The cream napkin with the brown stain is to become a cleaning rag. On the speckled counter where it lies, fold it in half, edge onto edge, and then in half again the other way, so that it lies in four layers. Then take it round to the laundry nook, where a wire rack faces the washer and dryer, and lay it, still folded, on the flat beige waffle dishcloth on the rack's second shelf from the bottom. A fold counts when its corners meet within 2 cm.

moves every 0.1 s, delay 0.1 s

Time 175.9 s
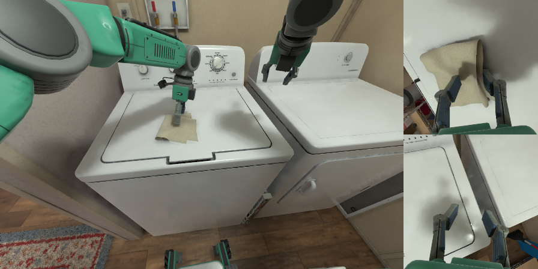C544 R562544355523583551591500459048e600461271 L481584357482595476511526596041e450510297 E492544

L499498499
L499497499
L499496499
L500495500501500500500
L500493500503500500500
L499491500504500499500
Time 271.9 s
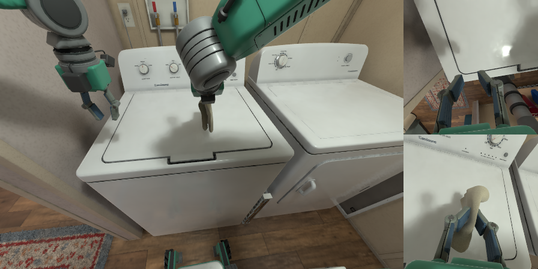C544 R509553347507567574600490499004e573468289 L438557326493600499599507509029e405466259 E492544

R510494498500508498500 L493497495500499502500
R512494498500508498500 L493498495500499503500
R514495497500508499500e500500500 L494498495
R515495497500509499500e501501501 L494497495500499502500
R515495497500510500500 L494497496500499502500
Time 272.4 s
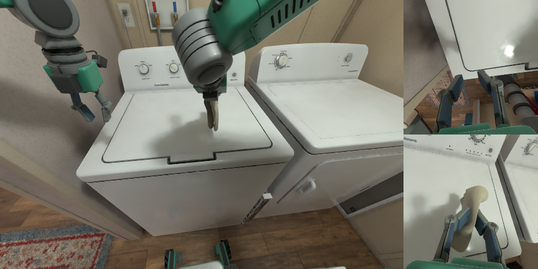C544 R515550346520566572598488484004e572467287 L433557324489599499599511511029e404465256 E492544

R516495498500510500500 L495497496500500502500
R519496497500510500500 L495498496500500502500
R521496497500511501500 L495498497500499502500
R522496497500512501500 L496498497499499503500
R523496497500513502500 L497497497
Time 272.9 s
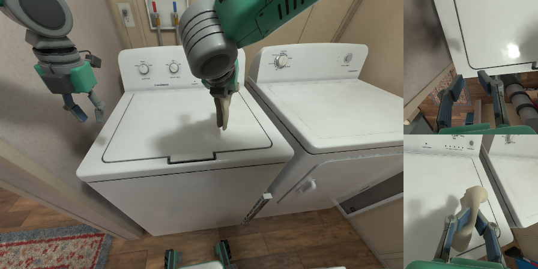C544 R524548345533567567593488466004e573465285 L430556322486599498598514513029e404464255 E492544

R525497497500513502500e509501501 L497497497500500502500
R527497497500513502500e511502502 L498498497500500502500
R529498497501514503500e511501501 L499498497500500502500
R530498497501515503500e512500500 L499498498500499502500
R532498497500516504500 L499498498500499502500
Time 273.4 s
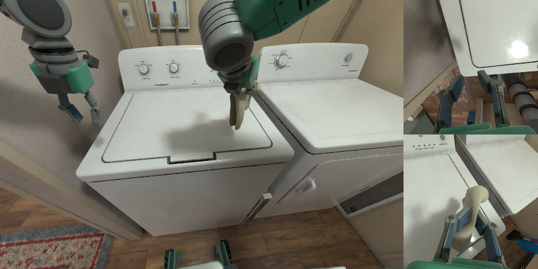C544 R538547344545568558582493444004e578465284 L428556321482598498598518513029e405463254 E492544

R533498497500517504500 L499499498500500502500
R535498497501517505500 L499499498500500502500
R534498498501516505500 L500498499500500502500
R522499498500510503500e513503502
hold
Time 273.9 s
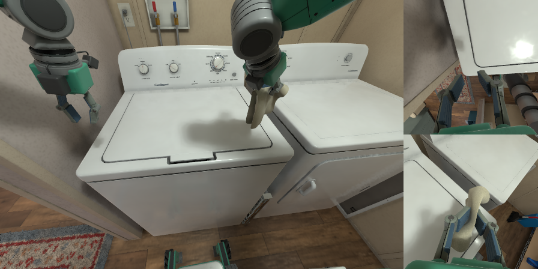C544 R555547343554572543562500422004e588464282 L427555321479598498597521513029e407463254 E492544

hold
hold
hold
hold
R501499499
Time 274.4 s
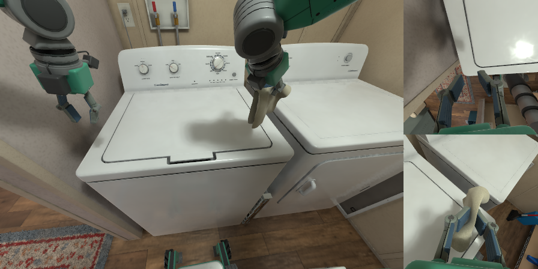C544 R556547343555572542562500421004e589465282 L427555321479598498597521513029e407463254 E492544

hold
hold
hold
hold
Re490495495
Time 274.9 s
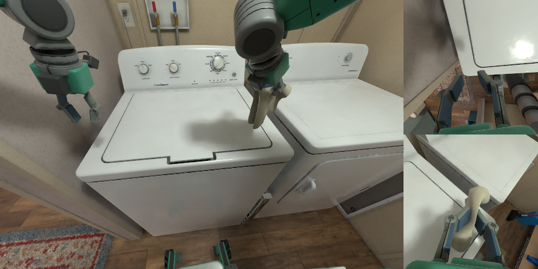C544 R556547343555572542562500421004e589465282 L427555321479598498597521513029e407463254 E492544

Re478488485
Re470485479
Re467486478
Re465488478
Re464491478 L500499499
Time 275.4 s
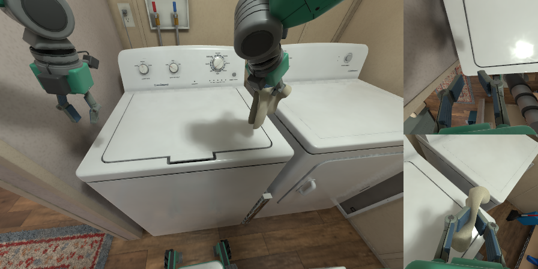C544 R556547343555572543562499421004e578459274 L427555321479598498597521513029e407463254 E492544

Re471495484
hold
hold
hold
R502499499
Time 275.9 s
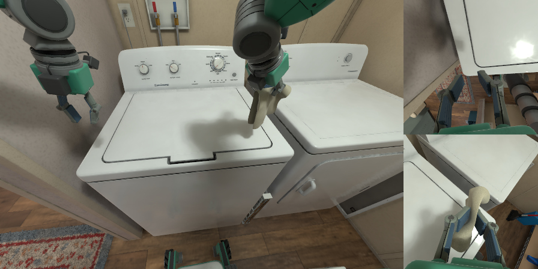C544 R556547343555572543562500421004e567456266 L427556321479598498597521513029e407463254 E492544

hold
E498500
E481502
E452505
E420508
E399509
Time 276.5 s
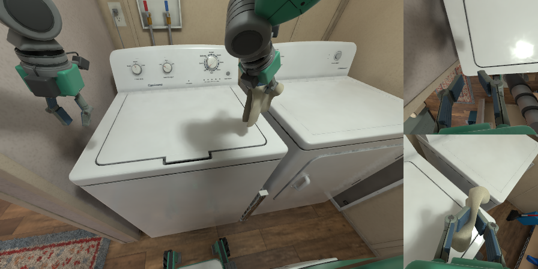C544 R548547347552572546567500426004e564456271 L421556315479598496596521520029e406463247 E488544

E399509
E420507
hold
hold
hold
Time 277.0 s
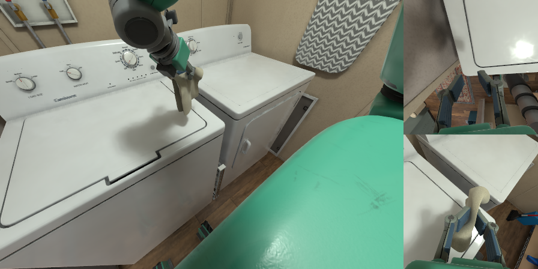C546 R490546355526572564593500464004e539455294 L391555270483598487577521561029e408462202 E461547

hold
hold
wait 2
B500500499
B499499492
B497498481
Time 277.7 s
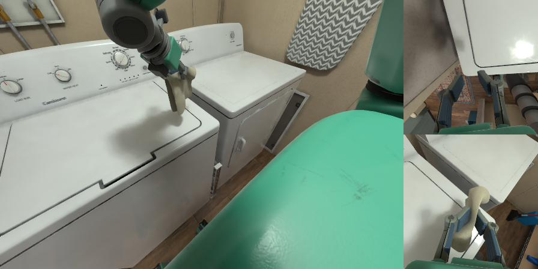C547 R487546354524572565594500466004e537455295 L390555267483598487575521562029e408462199 E460547

B495497470
R503499500500501501500 B493496460
B491495450
B490494441
B489494434
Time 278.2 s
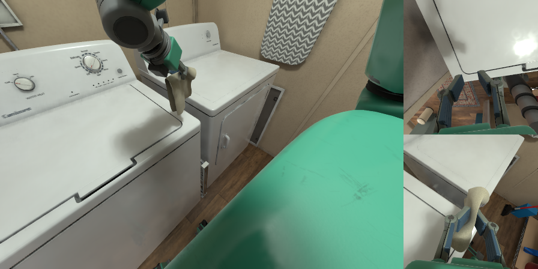C547 R488546354524572565594500465004e535455296 L390555268483598487575521562029e409462198 E460547

B488494429
B487494425
B487493422
B486493421
B486493422
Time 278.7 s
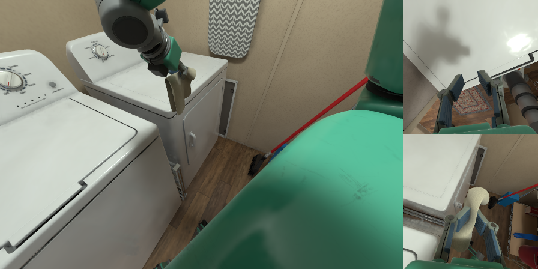C547 R487546354524572565594500465004e534455296 L390555267483598487575521562029e408462197 E460547

B487493424
B488494429
B489494435
R500498499 B490495442
B492496451
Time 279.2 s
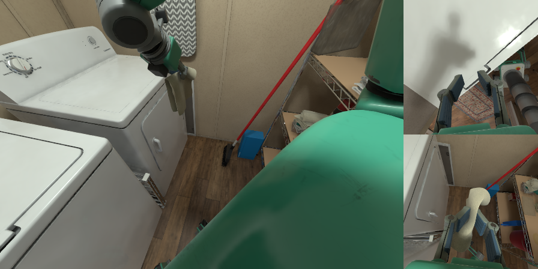C547 R487547354524572565594500465004e535455295 L390555267483598486575522562029e408462197 E460547

B494496460
B495497470
B497498481
B499499491
B503500493
